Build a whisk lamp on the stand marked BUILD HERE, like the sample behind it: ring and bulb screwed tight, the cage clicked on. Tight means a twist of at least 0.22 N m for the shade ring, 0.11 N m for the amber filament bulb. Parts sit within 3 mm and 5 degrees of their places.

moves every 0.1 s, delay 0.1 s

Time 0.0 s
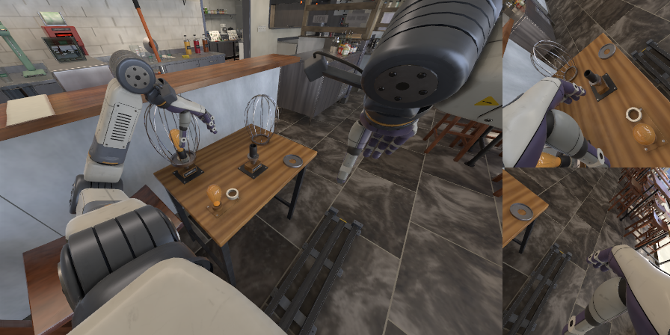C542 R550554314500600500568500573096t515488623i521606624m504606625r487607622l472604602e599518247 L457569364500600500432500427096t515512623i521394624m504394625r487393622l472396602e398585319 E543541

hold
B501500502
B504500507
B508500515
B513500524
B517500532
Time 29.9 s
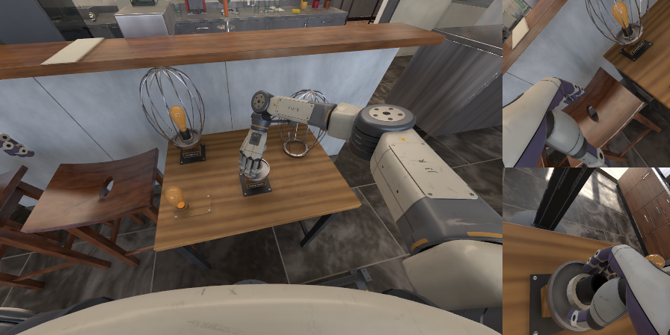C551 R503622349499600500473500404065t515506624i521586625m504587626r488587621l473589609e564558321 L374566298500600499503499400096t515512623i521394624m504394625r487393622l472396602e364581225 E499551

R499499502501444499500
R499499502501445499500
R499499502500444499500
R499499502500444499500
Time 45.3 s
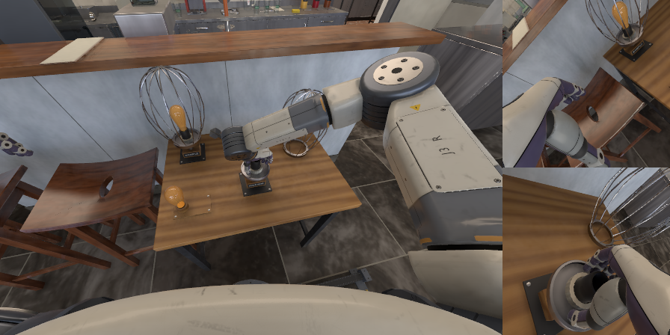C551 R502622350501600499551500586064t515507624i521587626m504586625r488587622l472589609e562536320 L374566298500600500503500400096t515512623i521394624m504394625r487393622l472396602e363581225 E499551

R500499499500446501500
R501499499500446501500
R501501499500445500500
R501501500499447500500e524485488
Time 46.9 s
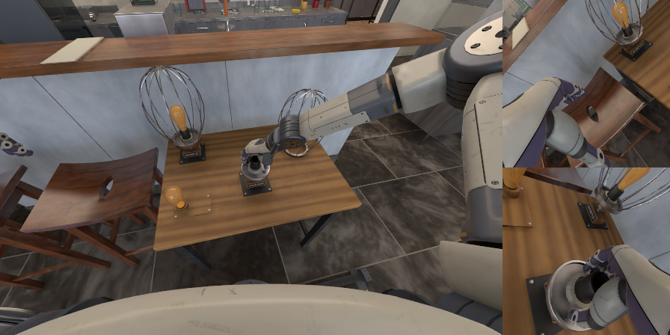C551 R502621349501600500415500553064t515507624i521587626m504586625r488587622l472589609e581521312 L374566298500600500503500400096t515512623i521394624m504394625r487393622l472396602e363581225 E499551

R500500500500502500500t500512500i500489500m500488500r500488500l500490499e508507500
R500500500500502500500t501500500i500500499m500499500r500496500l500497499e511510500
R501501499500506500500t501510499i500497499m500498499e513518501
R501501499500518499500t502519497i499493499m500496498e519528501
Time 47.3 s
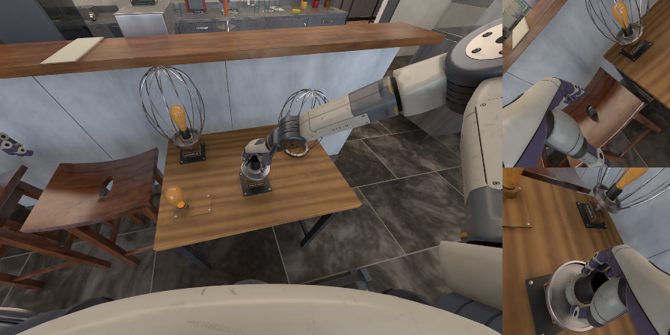C551 R502621349500600500416500554050t514514624i521579626m504579626r488574622l472577609e584524312 L374566298500600500503500400096t515512623i521394624m504394625r487393622l472396602e364581225 E499551

R500501500500531499500t502522496i499489499m500493498
R500500501500543500500m500492498
R499500502500550500500t502521496i499485498m500488498r500498500l500497500
R499500502501555500500t501520496
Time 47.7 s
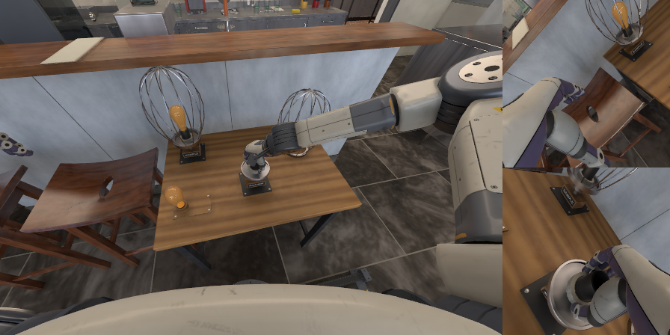C551 R502621349501600499442501581048t516518624i521580625m504581625r488575622l472578609e588534313 L374565298500600500502500400096t515512623i521394624m504394625r487393622l472396602e363581225 E499551

R500500502501555500500r500498500e460510515
R500500502500555500500
R501500502500555499500
R501500501500555499500t500522495i500487498m501491498
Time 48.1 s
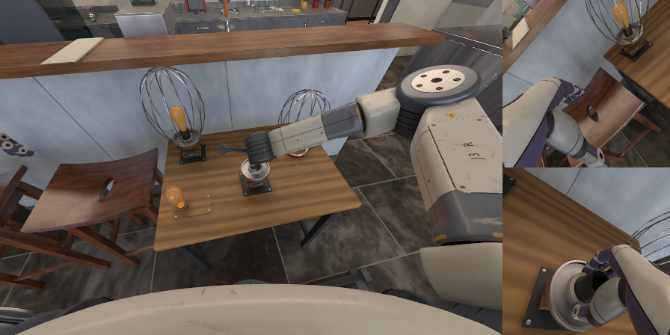C551 R501622350500600499524501597047t516517624i521579625m504579625r488573622l472575609e570542320 L374566298500600499503500400096t515512623i521394624m504394625r487393622l472396602e364581225 E499551

R502500501500555499500e458511506
R502500501500555500500e460510504
R502500501500555499500
R503501500499555499500e469509500
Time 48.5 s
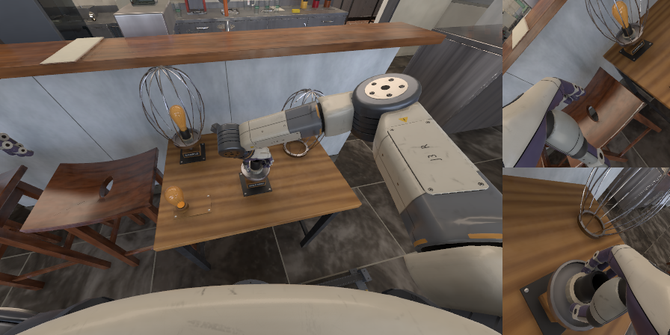C551 R502622350499600500585501552047t516516624i522578625m504579625r488573622l472575609e555547321 L374566298500600499503499400096t515512623i521394624m504394625r487393622l472396602e364581225 E499551

R503501500500554500500e473505499
R503500499500555500500t499523495e476503499
R502500499500554500500
R502500499500555500500e495522499
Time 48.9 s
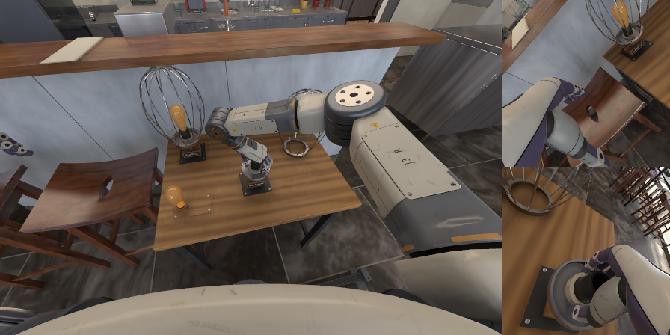C551 R502622351499600500599501488047t516516624i522578625m505579625r488573622l472575609e547548321 L374566298500600499502499400096t515512623i521394624m504394625r487393622l472396602e364581225 E499551

R502500498500555500500e500517500
R502500498500555500500e505506500
R501500498500553500500
R501500498500549501500
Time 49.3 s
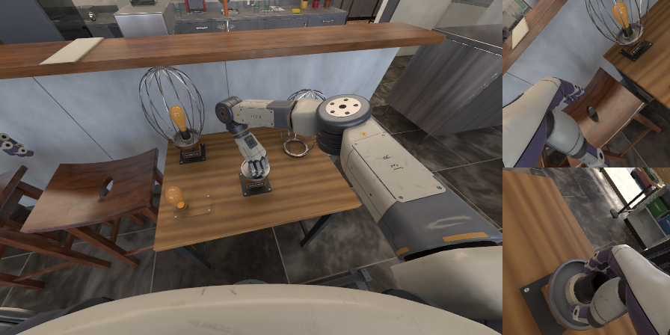C551 R503622350500600500555500416047t515516624i522577625m504579625r488573622l472575609e547554321 L374566298500600499503499400096t515512623i521394624m504394625r487393622l472396602e364581224 E499551

R501500499500542501500
R501500499500533501500
R500499499500525500500
R499499499501522500500
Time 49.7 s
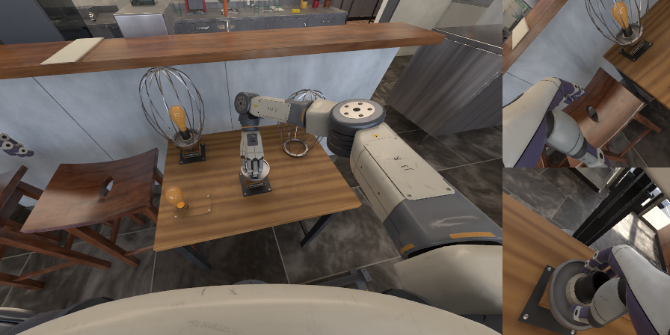C551 R503622350500600500503500400047t513516624i522577625m504579625r488573622l472575609e555556321 L374566298500600500503500400096t515512623i521394624m504394625r487393622l472396602e363581225 E499551

R499499499501521501500
R500499499500520501500
R500499499500521501500t503524495i499489498
R499499499500521500500
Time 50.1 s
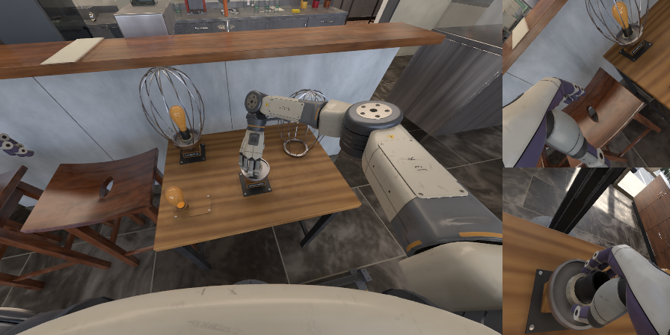C551 R503622350500600500477500403047t513516624i522577625m504579625r488573622l472575609e561557321 L374566298500600500503500400096t515512623i521394624m504394625r487393622l472396602e363581225 E499551

R499499499500521500500
R499499499500521500500
R499499499500521501500
R499499500501521501500
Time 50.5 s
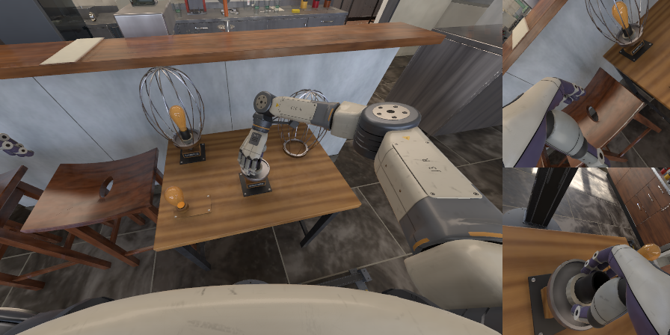C551 R503622350500600500450500413047t512516624i522577625m505579625r488573622l472575609e569557320 L374566298500600500503500400096t515512623i521394624m504394625r487393622l472396602e363581225 E499551

R499499500501520500500t507524496i498490499
R499500500500498500500t509524496m499490498r500497499
Rt512524496r500496499
hold
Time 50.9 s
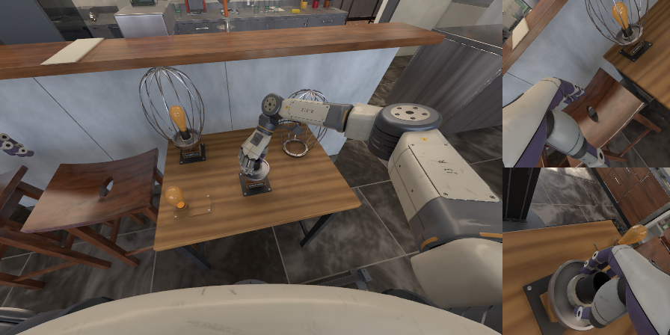C551 R503622350500600500439500421047t511516624i522577625m505580626r487573621l472575609e573557320 L374566298500600500503500400096t515512623i521394624m504394625r487393622l472396602e363581225 E499551

hold
Rt508525495r500499500
Rt507521496i498491498m500492498
R500500500500502500500t503509499i499496499m500497499r500499500
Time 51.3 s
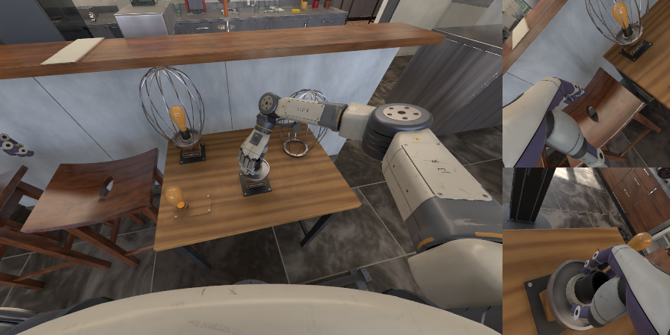C551 R503622349500600500441500420047t513516624i522577625m504579626r487572621l472575609e573557319 L374566298500600500503500400096t515512623i521394624m504394625r487393622l472396602e363581225 E499551

R500500500500503500500t500499500i500501500m500501500r500501500l500501500
R500490500500502500500t500497500i500503500m500503500r500503500l500503500
R500476500500500500500t501496500i500505500m500505500r500505500l500505500
R498461500500494500500t502491500i500509500m500509500r500514500l500513500
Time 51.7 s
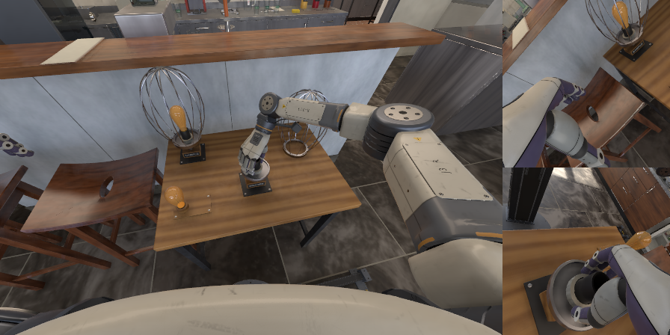C551 R503621349500600500439500421051t512513624i522579625m505581626r487573621l472576609e574556319 L374566298500600500503500400096t515512623i521394624m504394625r487393622l472396602e363581225 E499551

R495454499500487500500t502493500i499507500m500505500
R492463497500477500500t502496500i499504500l501507500
R490479496500468500500t501500500i499500500m499499500
R488493495500463499500l500501500
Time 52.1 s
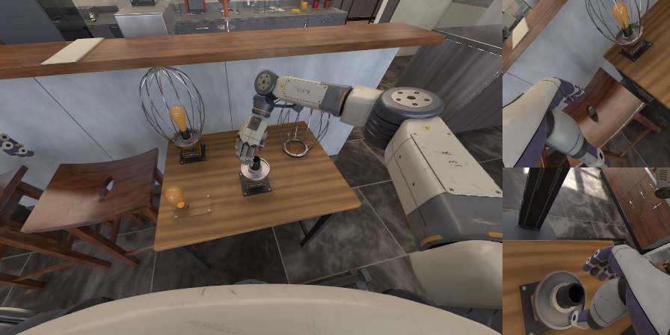C551 R501604349499600501459500409066t515506624i521587625m505587626r487586621l472588609e566548321 L374566298500600500503500400096t515512623i521394624m504394625r487393622l472396602e363581225 E499551

R488497496500462499500t500501500
R487499495500462499500
R486499494500462500500
R483499493500462500500l500499500
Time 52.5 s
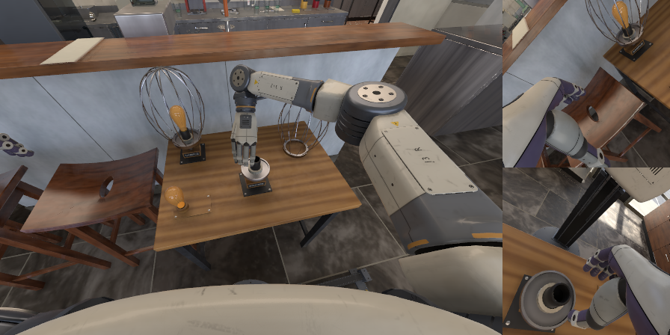C551 R497603347499600500504500400064t515507624i521586625m504587626r487586621l472589609e553547321 L374566298500600499503499400096t515512623i521394624m504394625r487393622l472396602e364581225 E499551

R482498492500463499500e464490495
R479498491500462499500e464483492
R478498491500462500500e466481491
R476498490500463500500e469484490
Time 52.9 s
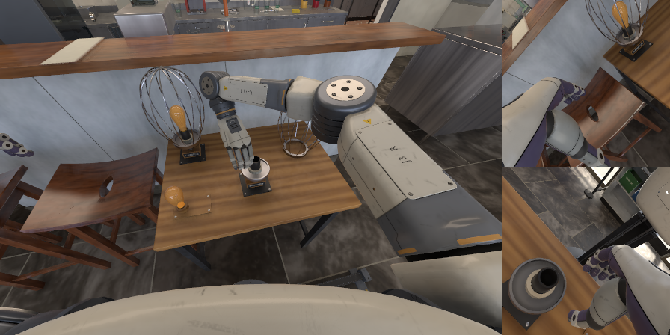C551 R489602344500600500555500417064t515507624i521586625m504587626r487586621l472588609e538543319 L374566298500600499503499400096t515512623i521394624m504394625r487393622l472396602e363581225 E499551

R475498489500462500500e471487490
R473498489500462500500
R473498490500462500500
R473498490500463500500e482497492
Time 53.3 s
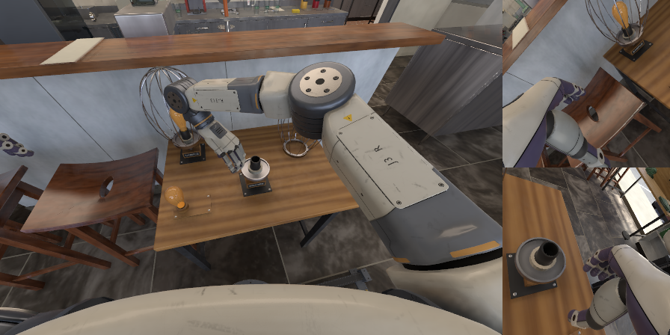C551 R479601340499600499590500456064t515507624i521586625m504587626r487586621l472588609e526538316 L374566298500600499503500400096t515512623i521394624m504394625r487393622l472396602e363581225 E499551

R473499489500463500500e486504495
R473499489500463500500e488506496
R473499489500463500500e491504496
R473498489501462500500e493502497
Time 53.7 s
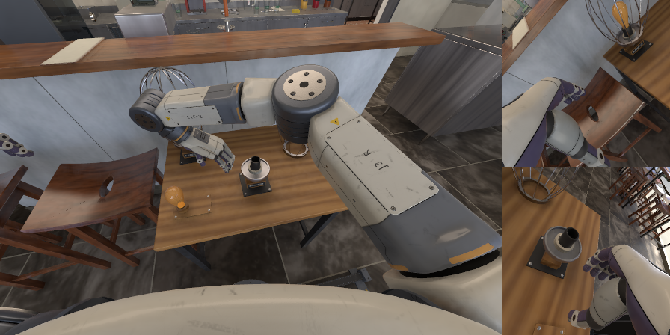C551 R467601335500600499599500514064t515507624i521586625m504587626r487586621l472588609e519539312 L374566298500600500503500400096t515512623i521394624m504394625r487393622l472396602e363581225 E499551

R473497489501463500500e495503498
R473497489500463501500e499510501
R474498489499463500500e501508501
R474498490500463500500
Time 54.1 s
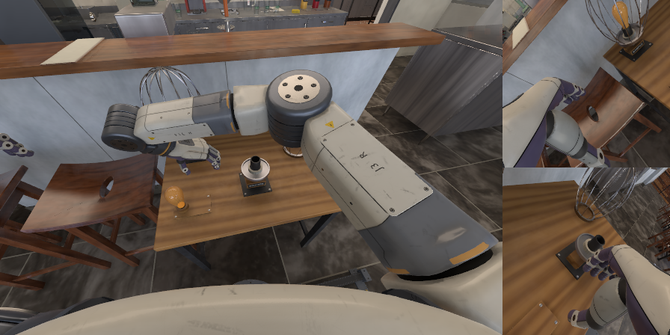C551 R456600330500600499578500562064t515507624i521586625m504587626r487586621l472588609e517541312 L374566298500600500503500400096t515512623i521394624m504394625r487393622l472396602e364581225 E499551

R473497490500462500500
R473497489500462501500
R474497489500463501500e505503503
R475498489500463501500e508508505
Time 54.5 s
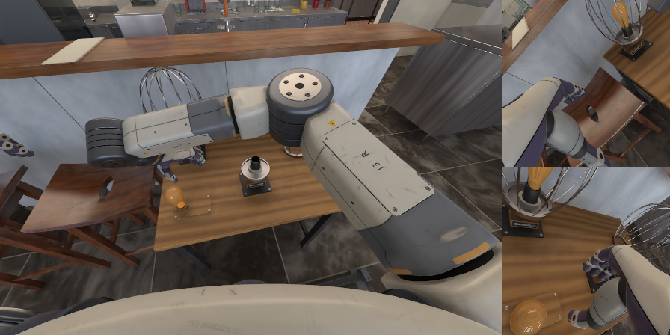C551 R445599326501600500536500593064t515507624i521586625m504587626r487586621l472588609e518539312 L374566298500600500503500400096t515512623i521394624m504394625r487393622l472396602e364581225 E499551

R475499489500463500500e508511505
R477505490500465500500e507516505
R479514490500469501500e506524505
R486522494500479501500e506531505
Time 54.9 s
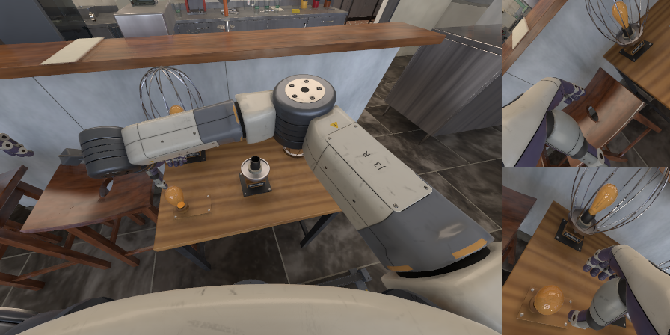C551 R436598322501600500491500600064t515507624i521586625m504587626r487586621l472588609e520543314 L374566298500600500502500400096t515512623i521394624m504394625r487393622l472396602e363581225 E499551

R494525498500490501500e503533502
R498519500e503523501
R500509500e501511500
R500501500500500500500
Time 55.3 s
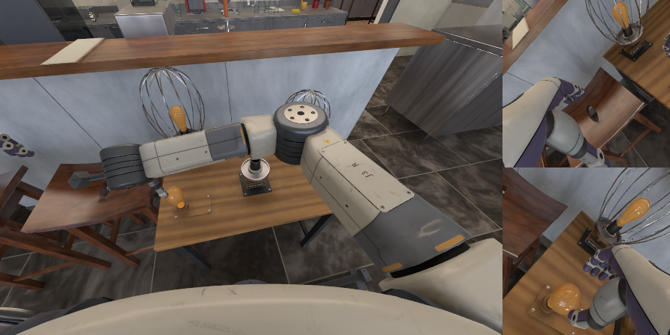C551 R432607320500600500472500596064t515507624i521586625m504587626r487586621l472588609e521554314 L374566298500600499502499400096t515512623i521394624m504394625r487393622l472396602e363581225 E499551

hold
hold
R500510499t500491500i500510500m500509500r500510500l500508497e500513499
R500520498t500489500i500511500m500511500r500511500l500510497e500523498
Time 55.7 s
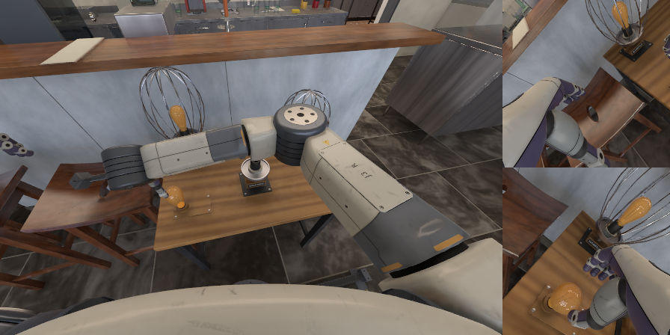C551 R432607320500600500471500596065t515507624i521586625m504587626r487587621l472589609e521556315 L374566298500600500503500400096t515512623i521394624m504394625r487393622l472396602e363581225 E499551

R500528497e500527497
R500528498e500526496
R500525498e500527495
R500519499e501520496
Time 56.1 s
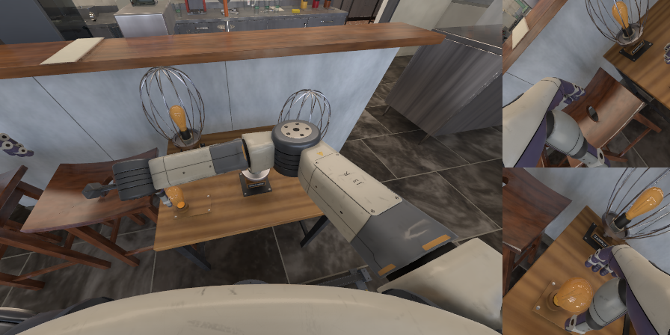C551 R432618319501600500471500596086t515496624i521597625m504597626r487597621l472598605e521567313 L374566298500600500503500400096t515512623i521394624m504394625r487393622l472396602e364581225 E499551

R500510500
R500504501
hold
R500500500
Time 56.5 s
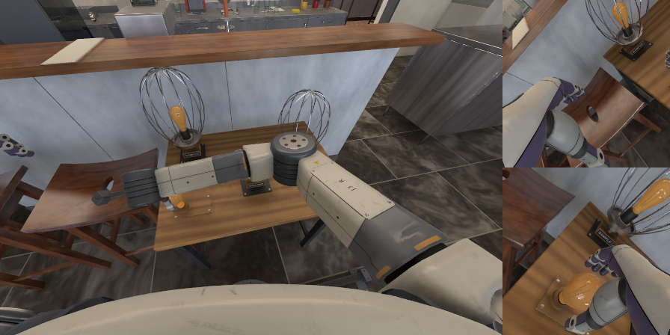C551 R432622319501600500472500596086t515496624i521597625m504598626r487597621l472598605e522570312 L374566298500600500503500400096t515512623i521394624m504394625r487393622l472396602e364581225 E499551

hold
Rt500512500i500488500m500489500r500487500l500493503
hold
Rt500512500i500489500m500489500r500488500l500492503
Rt500511500i500489500m500488500r500488500l500488501
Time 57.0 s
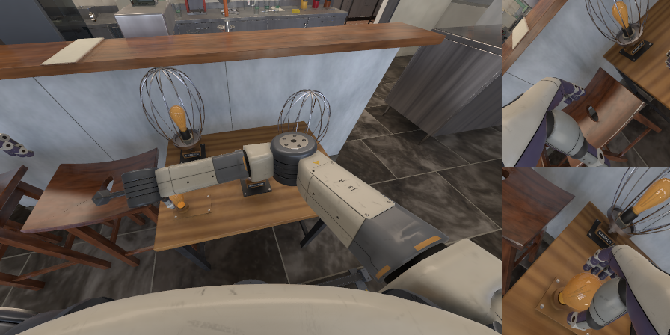C551 R432622319501600500472500596066t515506624i521586625m504588626r487586621l472592608e522570312 L374566298500600500503500400096t515512623i521394624m504394625r487393622l472396602e364581225 E499551

Rt500511500i500488500m500488500r500488500l500486501
Rt500511500i500488500m500488500r500490500l500488500
Rt500502500i500499500m500500499r500497500l500495500
Rt501511499i500497499m501499499
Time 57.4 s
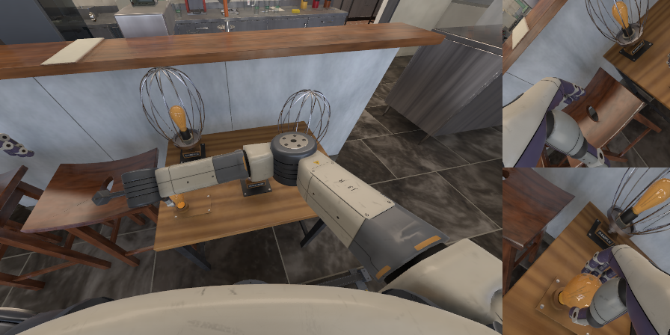C551 R432622319500600500472500596052t515511625i521577626m503578626r487573621l472577609e522570312 L374566298500600500503500400096t515512623i521394624m504394625r487393622l472396602e364581225 E499551

Rt501519497i500494498m501498498
Rt501521497i499491499m501495499
R500493500t501521497i499487499m500491499r500498500l500498500
R501481500t501519497l500497500
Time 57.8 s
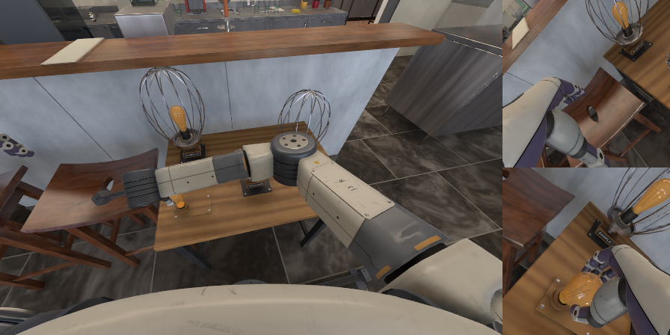C551 R432622319501600500472500596050t515515624i521580626m504581626r487574622l472576609e522569312 L374566298500600500503500400096t515512623i521394624m504394625r487393622l472396602e364581225 E499551

R504468502i499486498m500490498
R509458504500499500500t501520497e511481508
R520457508500496500500e520473512
R533465513500494500500e537469516
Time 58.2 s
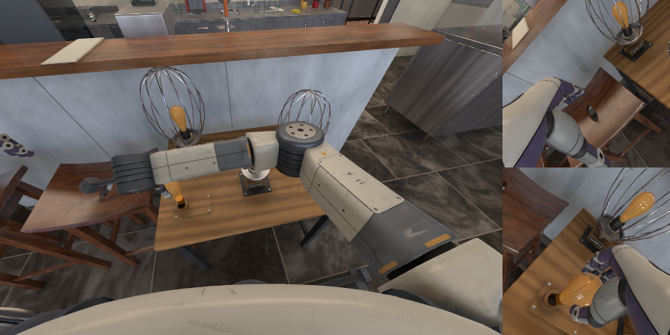C551 R436606320500600500469500595050t515514625i521578626m504580626r487573622l472574609e526561316 L374566298500600500502500400096t515512623i521394624m504394625r487393622l472396602e364581225 E499551

R542472518500493500500
R547476520499492500500
R547478520499492500500
R546479520500492500500
